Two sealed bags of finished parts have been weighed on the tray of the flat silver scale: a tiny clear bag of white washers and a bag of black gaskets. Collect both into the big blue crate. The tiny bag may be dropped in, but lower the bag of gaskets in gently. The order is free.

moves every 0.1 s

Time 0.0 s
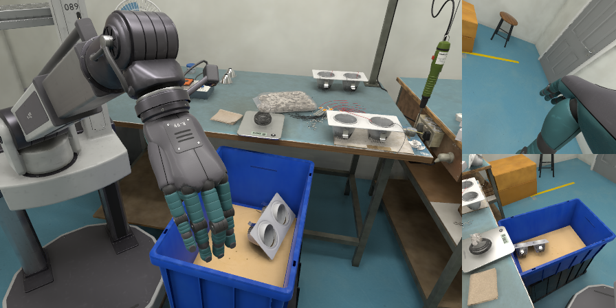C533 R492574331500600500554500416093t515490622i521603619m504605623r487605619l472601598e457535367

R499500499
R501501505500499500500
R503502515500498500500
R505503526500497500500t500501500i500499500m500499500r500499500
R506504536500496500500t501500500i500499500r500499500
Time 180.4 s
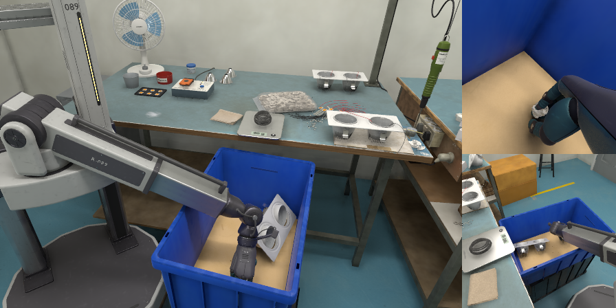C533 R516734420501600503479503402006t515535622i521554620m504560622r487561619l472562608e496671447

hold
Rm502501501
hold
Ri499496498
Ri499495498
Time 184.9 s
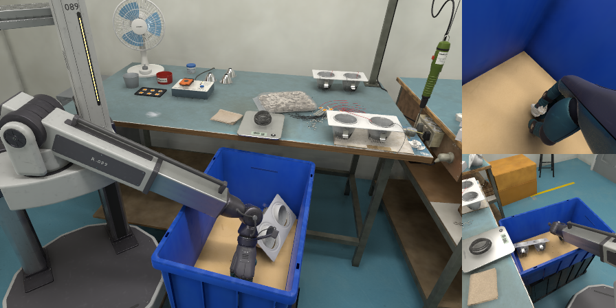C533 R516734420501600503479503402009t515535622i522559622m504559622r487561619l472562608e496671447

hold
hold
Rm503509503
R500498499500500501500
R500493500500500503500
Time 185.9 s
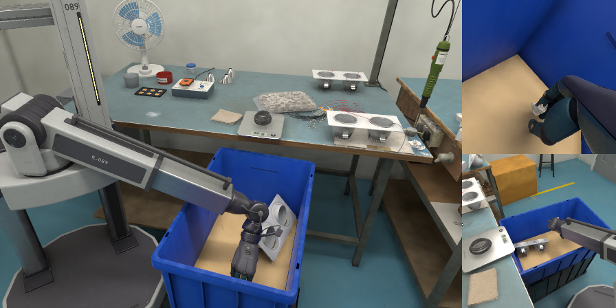C533 R514728418487599501479499402010t515535622i521561622m504559622r487561619l472562608e500666446

R492497490499500505500m503510504
R495499493499500504500i498485495m503511504
R498500497500500502500
Rm504511503
hold
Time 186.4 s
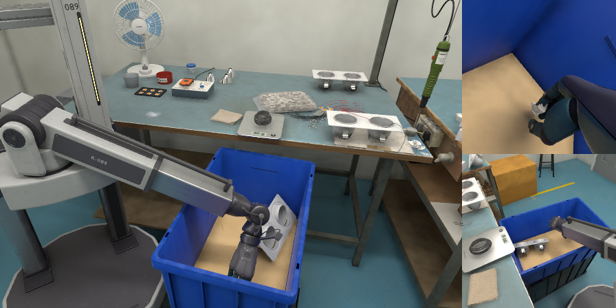C533 R511727415482598501480497402010t515535622i521562622m504559623r487561619l472562608e500666444

Rm504512503
hold
hold
hold
Rt502500500i500501501m500501500
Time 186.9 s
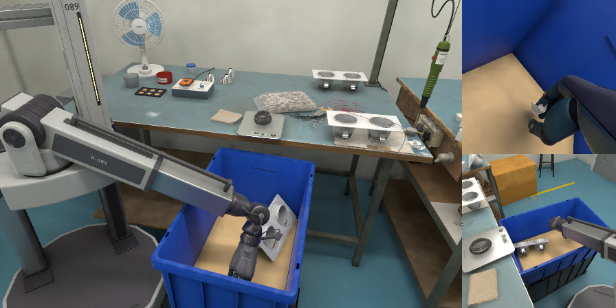C533 R512727415482598501480497402011t515535622i521562622m504560623r487561619l472562608e500666444

Rt521506499i501519502m500510503r500503501
Rt541525489i503548493m500539503r498520503l498505500
Rt545542474i503560479m501566493r496549496l491529495
Rt527552461i503552470m501575475r496564483l487543486
Rt500548460m501552472r497553476l491545477
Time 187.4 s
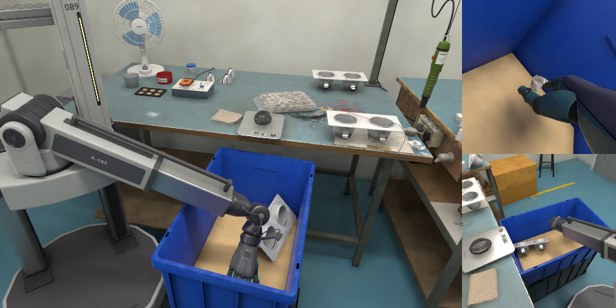C533 R512727415482598501480497402036t568574598i526626606m504624618r484608617l464589604e500666444

Ri501514486r499529480l496530478
Rt494511491i499501499r500510491l498514487
Rt499494505i495484515m500491508r500498502
Rt496480513i491454528m499448524r501471517l500489510
Rt483468513i492427524m500413510r505423512l508454520
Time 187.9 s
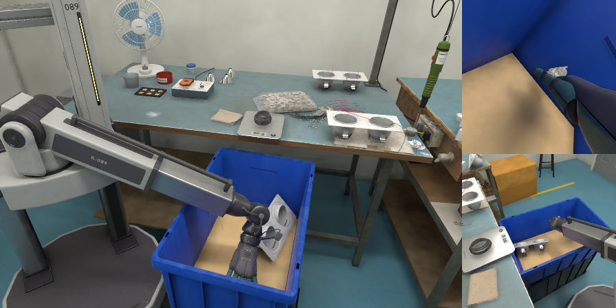C533 R512727415482598501480497402018t562593582i522621610m503631613r483628606l459616586e500666444

Rt468461504i497431510m503408479r507411486l517426503
Rt467462493i499457498m504441470r506432465l518430477
Rt471461491i500487497m504468472r504470471
Rt471462491i500497499m503477471r502491487l507487482
Rt471462491i499501501m503479470r501496492l505498493
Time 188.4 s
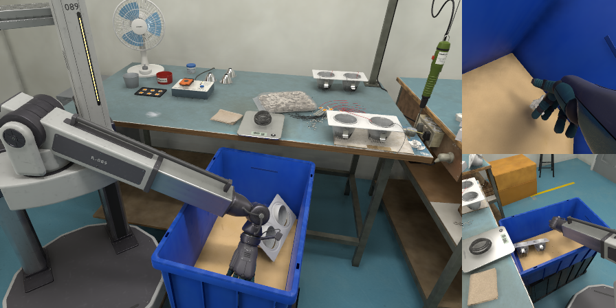C533 R512727415482598501480497402000t552586591i519549618m503554612r491534585l478533575e500666444

Rt470460490i499503502m502479466r500497493l502499496
Rt471462491i499499500m502480463l501500497
Rt471462491i499501500m501480459
Rt470460489i499501500m500482460
Rt471462491i498504502m499482457l499500500
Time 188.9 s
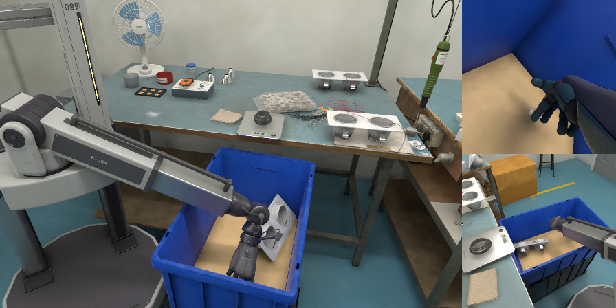C533 R512727415482598501480497402000t552586591i520542615m505547609r491531578l481533571e500666444

Rt470460490i497508504m498484457
Rt471462491i497510505m498486457
Rt470462491i496514507l501500500
Rt469461490i498505501m501500491
Rt471462491i499497499m502502510
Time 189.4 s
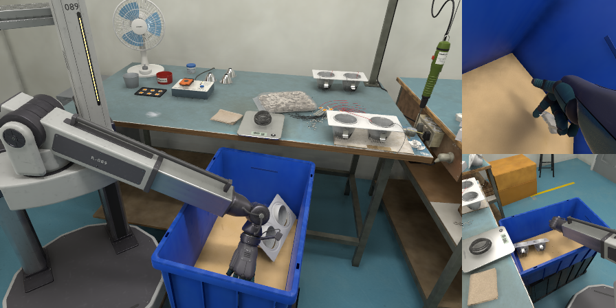C533 R512727415482598501480497402000t552586591i517553620m503530567r491531578l481532571e500666444

Rt472462491i500496499m502504514
Rt471460489m502503510l499500500
Rt472461491m501502505
Rt471460490m501501503
Rt472462491i501494499m500503506l501500500
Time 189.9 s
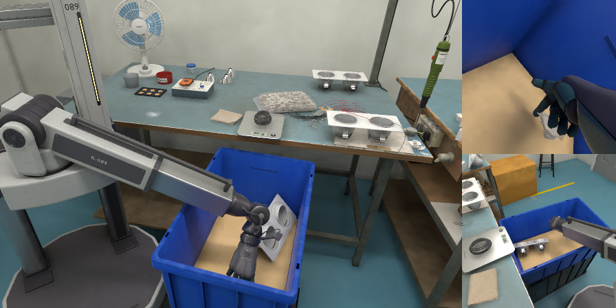C533 R512727415482598501480497402000t552586591i517555621m506534582r491531578l480532571e500666444

Rt472462491
Rt471460490i501493498
Rt471461491l499500500
Rt471462491i501492498l499500500
Rt470460490i501492498
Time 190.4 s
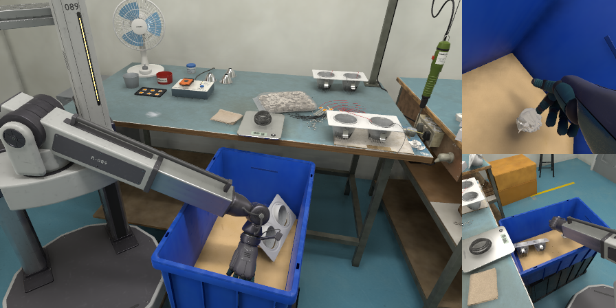C533 R512727415482598501479497402000t552586591i517556621m506536587r491531578l480532571e500666444

Rt471462491l501500500
Rt470460490i501492498
Rt472462491i501493498
Rt472462490i501492498
Rt472462490l499500500
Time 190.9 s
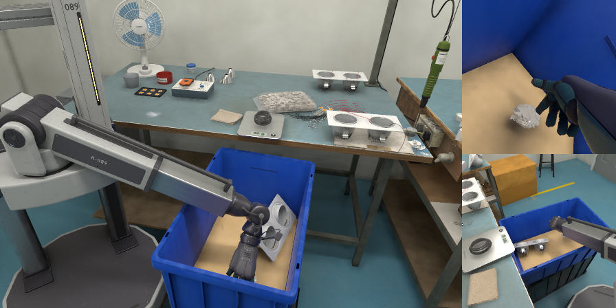C533 R512727415482598501479497402000t552586591i517557621m506536587r491531578l481532570e500666444

Rt470460490l500500501
Rt471461491l499500500
Rt472462490i501493498l501500500
Rt470460490i501492498l499500500
Rt470460490l500500501
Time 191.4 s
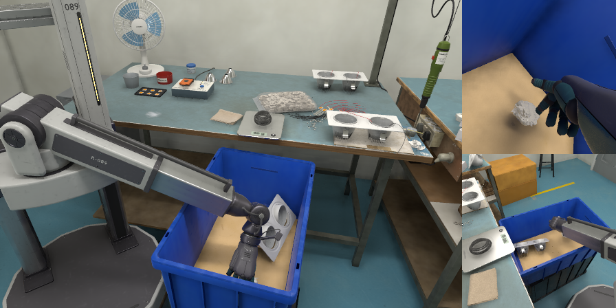C533 R512727415482598501479497402000t552586591i517557621m506536587r491531578l480532571e500666444

Rt472462491
Rt471460489l501500500
Rt470460489
Rt470460489i501491498l500500499
Rt472462490l499500500
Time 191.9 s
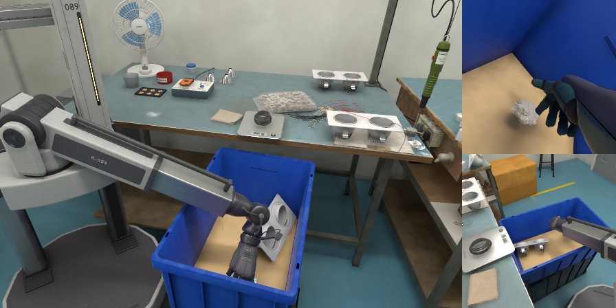C533 R512727415482598501479497402000t551586592i517557621m506536587r491531578l481532571e500666444

Rt472462490
Rt472462490i502490497l501500500
Rt470460490i501492498
Rt471462491
Rt472462491l499500500
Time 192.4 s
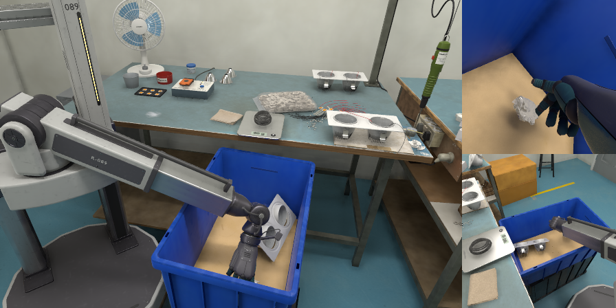C533 R512727415482598501479497402000t552586591i517556621m506536587r491531578l481532571e500666444

Rt470460489
Rt471462491
Rt471462490l501500500
Rt470460489
Rt472462491
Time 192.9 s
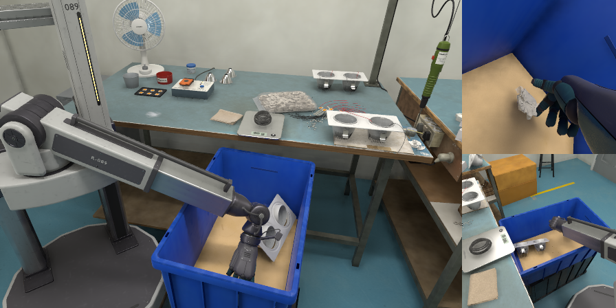C533 R512727415482598501479497402000t552586591i517556621m506536587r491531578l481532571e500666444

Rt470460489i501493498
Rt470460489l499500500
Rt471462491
Rt472462490i501493498
Rt472462490l501500500
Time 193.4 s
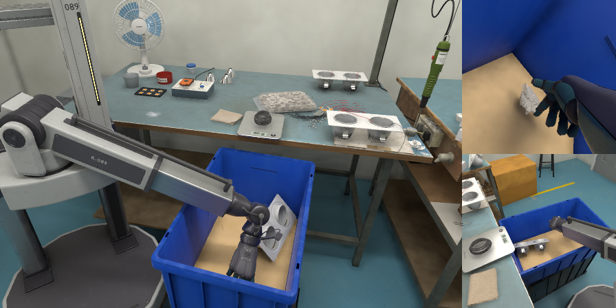C533 R512727415482598501480497402000t552586591i517556621m506536587r491531578l480532570e500666444

Rt470460490
Rt470460490
Rt470460489l499500500
Rt472462490
Rt472462490
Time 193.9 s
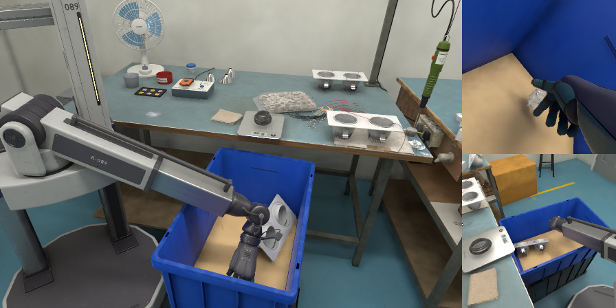C533 R512727415482598501479497402000t552586591i517556621m506536587r491531578l480532570e500666444

Rt470460489l501500500
Rt471462491
Rt471461490
Rt470460489l499500500
Rt471462491
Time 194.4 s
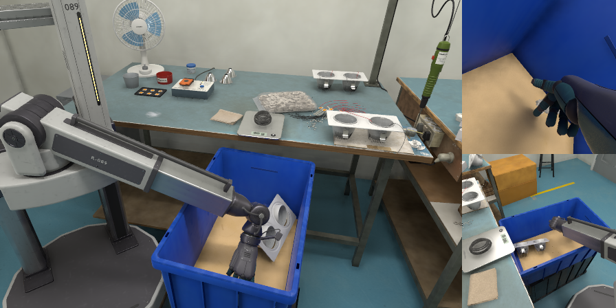C533 R512727415482598501480497402000t552586591i517556621m506536587r491531578l481532570e500666444

Rt470460489i501494498
Rt472462490i501493498l501500501
Rt472461490i501492498
Rt471460489
Rt471462491l499500500
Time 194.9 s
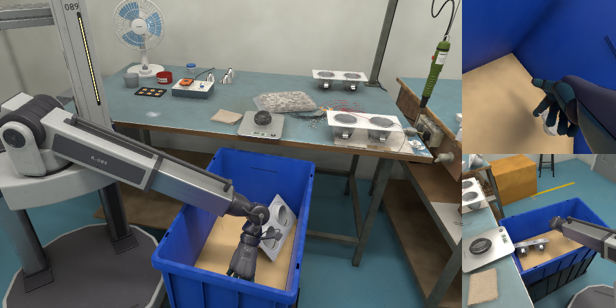C533 R512727415482598501480497402000t552586591i517556621m506536587r491531578l481532571e500666444

Rt470460490
Rt472462490i501493498
Rt472461490l501500500
Rt470460490
Rt471462491
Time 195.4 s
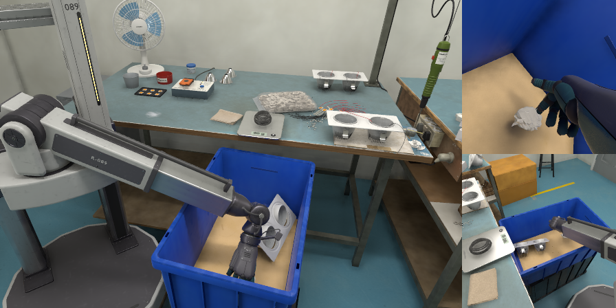C533 R512727415482598501480497402000t552586591i517556621m506536587r491531578l481532571e500666444

Rt471462491i501492498l499500500
Rt470460489l499500500
Rt471462491i501493498
Rt472462490l501500500
Rt470460489
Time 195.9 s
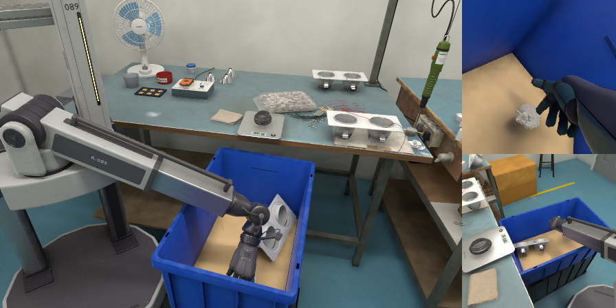C533 R512727415482598501479497402000t552586591i517556621m506536587r491531578l480532571e500666444

Rt471462491
Rt471461490l499500500
Rt472462491i501492498
Rt471462491
Rt470460490l501500500
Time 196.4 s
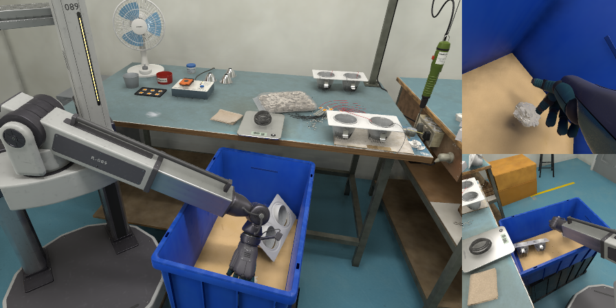C533 R512727415482598501479497402000t552586591i517556621m506536587r491531578l480532571e500666444

Rt471461491i501493498
Rt471462491
Rt470460490e500500500
Rt471462491l499500500
R500501499t471462491e501500501
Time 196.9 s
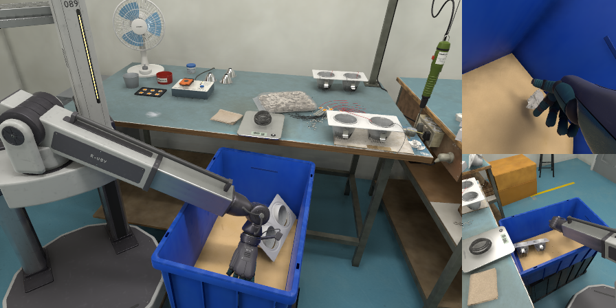C533 R511727415482598501480497402000t552586591i517556621m506536587r491531578l480532571e500666444

Rt470460489e502499500
Rt471462490l501500500e501498500
Rt470460490e501499501
R500500500t472462491e501498500
Rt472462490l499500500e501499501
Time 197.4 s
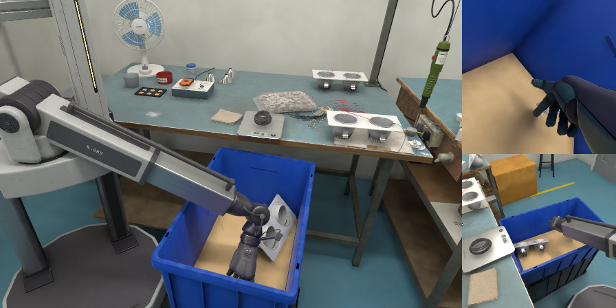C533 R512727415482598501480497402000t552586591i517556621m506536587r491531578l481532571e501665444

Rt472462491e500498500
R500499499t470460490e501498500
R500498499t471461491i501492498l501500500e501497500
Rt471461490
Rt470460490i501493498
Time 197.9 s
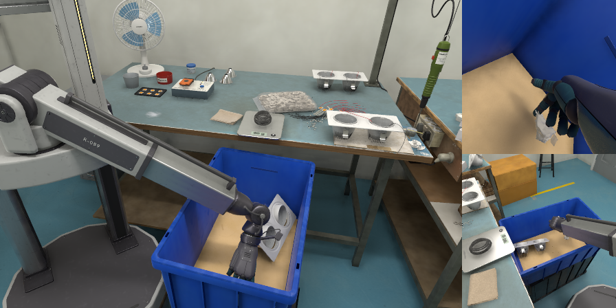C533 R512727415482598501480497402000t552586591i517556621m506536587r491531578l481532571e501664444

Rt470460490l499500500
Rt472462491
Rt470460489
Rt472462490l501500500
Rt470460490
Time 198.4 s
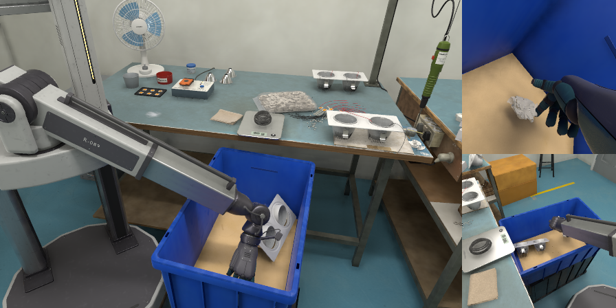C533 R511727415482598501479497402000t552586591i517556621m506536587r491531578l480532571e501664444

Rt470460489
Rt472462491
Rt470460489
Rt470460489
Rt470460489
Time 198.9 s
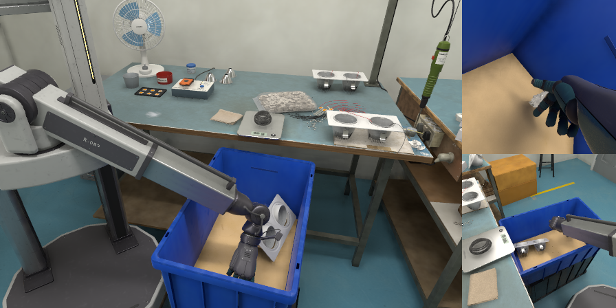C533 R511727415482598501479497402000t551586592i517556621m506536587r491531578l481532571e501664443

Rt472462490
Rt472462490
Rt472462490i501494498
Rt470460489
Rt471462491i501494498
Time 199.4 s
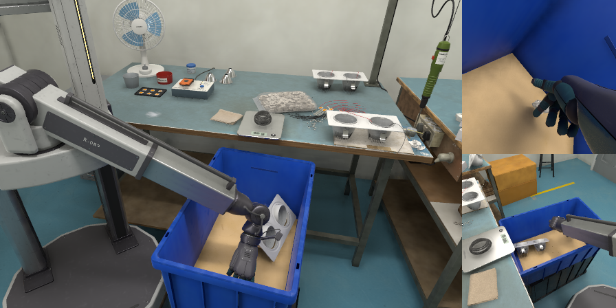C533 R511727415482598501479497402000t552586591i517555620m506536587r491531578l481532571e501664443

Rt472462491
Rt472462491
Rt472461490i501495499
Rt471462491
Rt470460490i501494498
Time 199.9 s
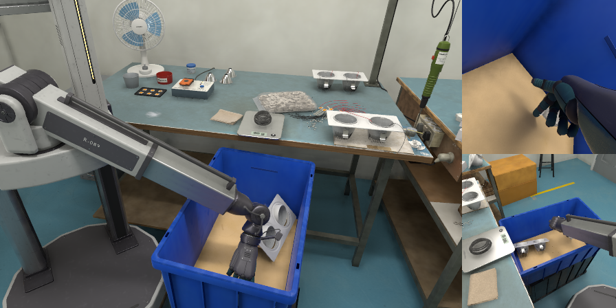C533 R511727415482598501479497402000t552586591i517555621m506536587r491531578l481532571e501664444

Rt471461491
Rt471462491
Rt471460489i501495499
Rt472461491
Rt470460490
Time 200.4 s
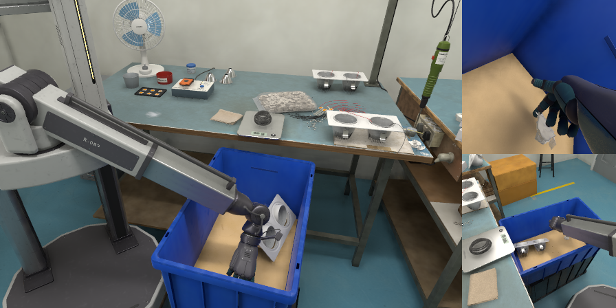C533 R511727415482598501480497402000t552586591i517555621m506536587r491531578l481532571e501664444

Rt471462491
Rt471462491i501494498
Rt470460490i501493498
Rt471462491
Rt471462491
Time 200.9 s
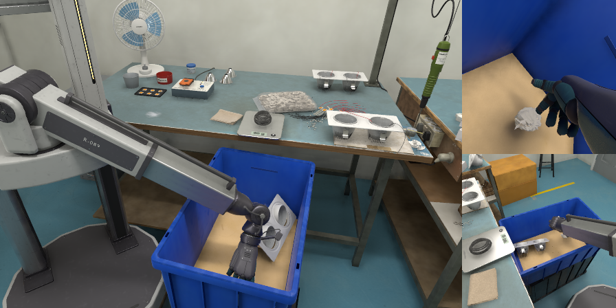C533 R511727415482598501479497402000t552586591i517556621m506536587r491531578l481532571e501664443

Rt471460489i501492498
Rt472462490
Rt470460490
Rt471462491i501492498
Rt471462491i501491497
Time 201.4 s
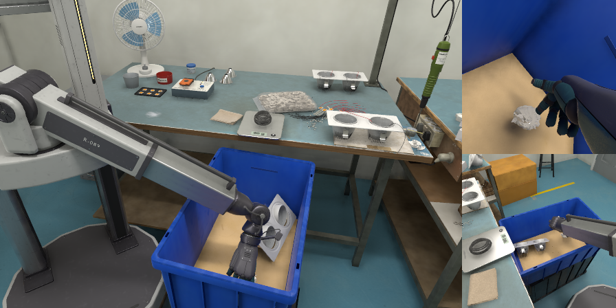C533 R511727415482598501479497402000t552586591i517556621m506536587r491531578l481532571e501664443

Rt470460489i501492498
Rt471462491
Rt470460490i501495499
Rt472462491i501493498
Rt471462491
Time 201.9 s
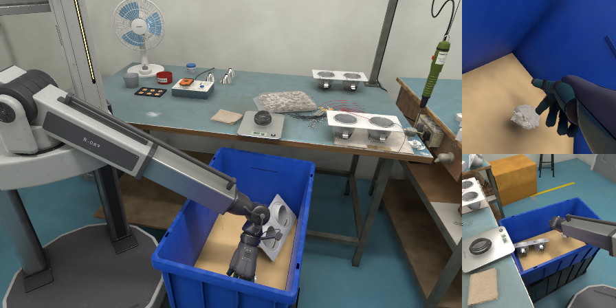C533 R511727415482598501479497402000t552586591i517556621m506536587r491531578l481532571e501664443

Rt470460489
Rt471462491i501492497
Rt471462491i502491497
Rt470460489i502490497
Rt471461491i501493498
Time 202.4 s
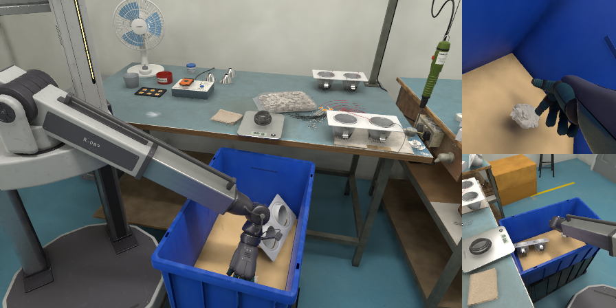C533 R511727415482598501479497402000t552586591i517552620m506536587r491531578l481532571e501664444

Rt470460490i501495498
Rt472462491i501496499
Rt471462491
Rt470460490
Rt471462491i501495499
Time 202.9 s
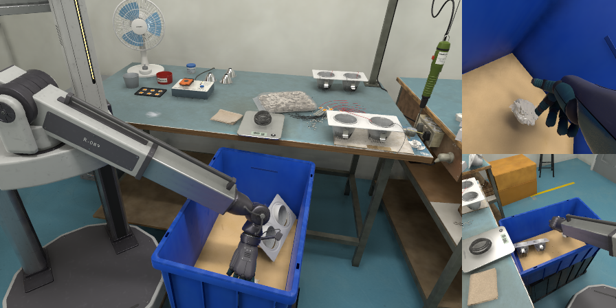C533 R511727415482598501479497402000t552586591i517555621m506536587r491531578l481532571e501664443

Rt471462490i501496499
Rt470460490
Rt470460490
Rt472462491
Rt471460489
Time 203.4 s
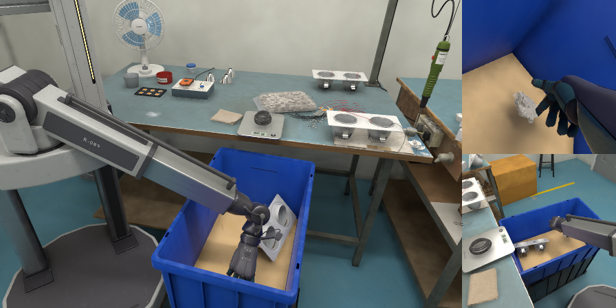C533 R511727415482598501479497402000t552586591i517556621m506536587r491531578l481532571e501664443

Rt470460489
Rt470460490
Rt472462490
R500497499t472462490
R500494499t472462490i501495499
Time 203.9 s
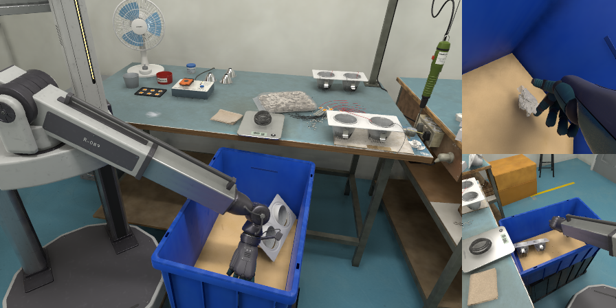C533 R512727415482598501479497402000t552586591i517557621m506536587r491531578l481532571e501664443

R501490499t470460490
R501486499t471462491i501496499
R501484498t472462491i501495499
R501484498t470460489i501494498
R502484498499497502500t471462491i501495499
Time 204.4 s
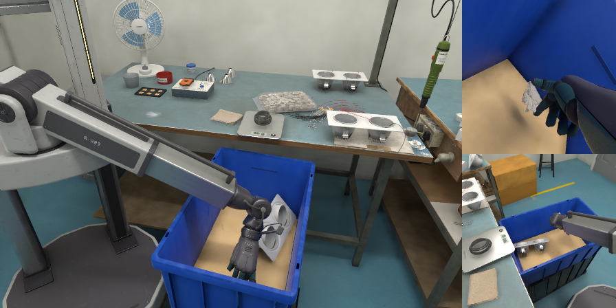C533 R512720415482598501480497402000t552586591i517557621m506536587r491531578l481532571e501658443

R502483499498494504500t472461490i501495499
R502483499497490506500t471460489
R502484499495486508500t471462491i501495499
R502485500495485509500t470460490
R502484500495485509500t472462491
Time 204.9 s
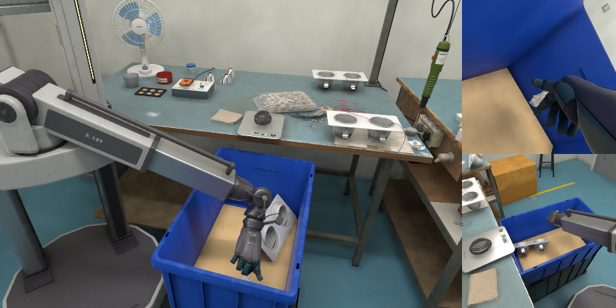C533 R513711414471595490501489401000t552586591i516558621m506536587r491531578l481532571e501653447

R502484500495484509500t472462490
R502484500495484509500t470460489i501495499
R502484499495485509500t471462491
R502484498495485509500t470460489
R502485498495484509500t472462491
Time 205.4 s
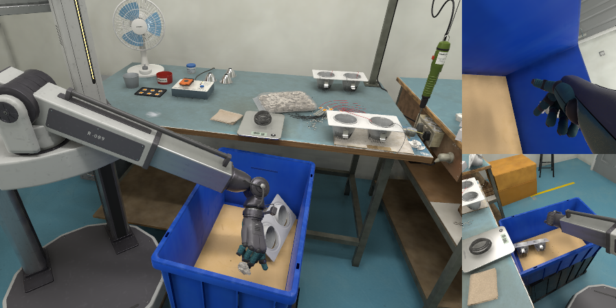C533 R514701414461587471532483407000t552586591i516558621m506536587r491531578l481532571e499649452

R501485497495484509500t472462490
R501486495495485509500t470460489
R501487493495485508500t471462491
R501487492495484509500t470460489
R501488491495484509500t472462491
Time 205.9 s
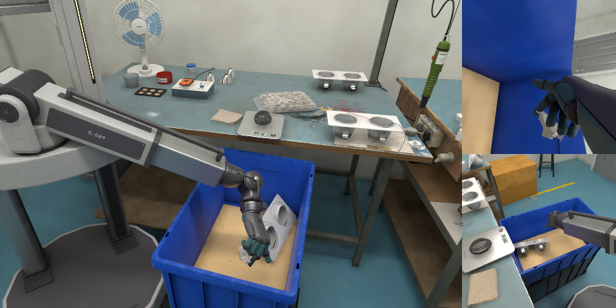C533 R515693410458577451561484422000t552586591i516558621m506536587r491531578l481532571e494645454

R501490489495484509500t472462490i501494498
R500492487494484508500t470460489
R500493486495485508500t471462491
R500494486495485509500t470460489i501494499
R500496485495484509500t472462491i501495499
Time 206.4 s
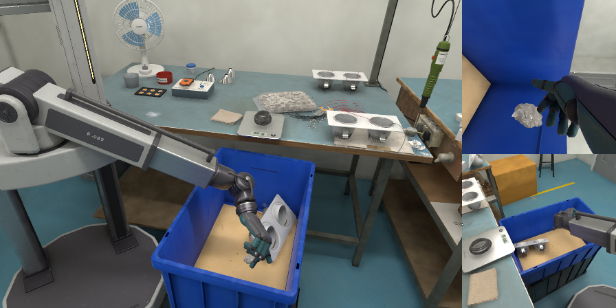C533 R515689403463564433583490445000t551586591i517555621m506536587r491531578l481532571e487644450

R500497484495484509500t472462490i501496499
R500498485495486508500t471460489i501496499
R499499488496488506500t470460490i501496499
R499499491498491505500t471462491
R500499494499494503500t472462491
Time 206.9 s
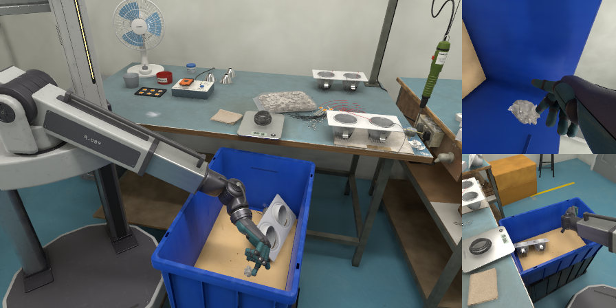C533 R515687396473554420594499467000t552586591i516558621m506536587r491531578l481532571e480645444

R500499496499497501500t472462490
Rt470460490
Rt471462491i501494499
R500500499t471462491
Rt471460489
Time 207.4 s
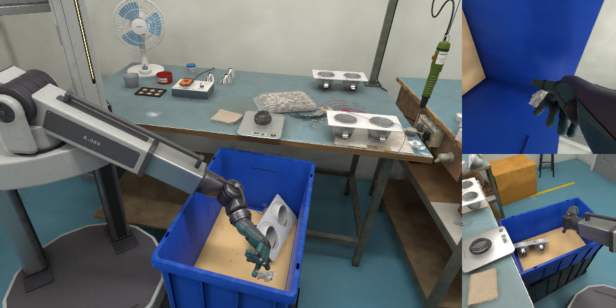C533 R515687395474553419595500470000t552586591i516558621m506536587r491531578l481532571e479645443

Rt471462491
Rt470460490i501493498
Rt472462491i501495499
Rt472462491i501495499
Rt471460489
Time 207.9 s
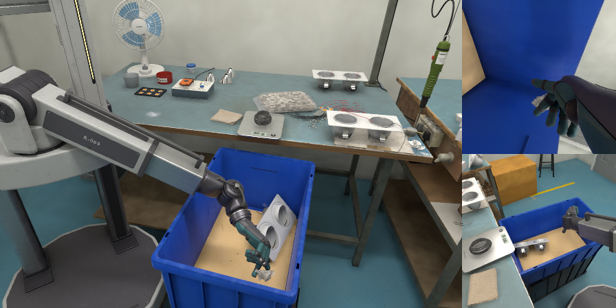C533 R515687395474553419595500470000t552586591i516558621m506536587r491531578l481532571e479645443

Rt471461491
Rt471461491
Rt470460490
Rt470460490i501495499
Rt472462491
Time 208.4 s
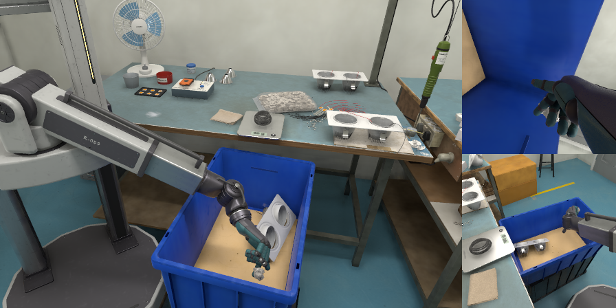C533 R515687395474553419595500470000t551586592i516558621m506536587r491531578l481532571e479645443

Rt471460489
Rt470460489
Rt470460489i501494499
Rt472462490
Rt472462489
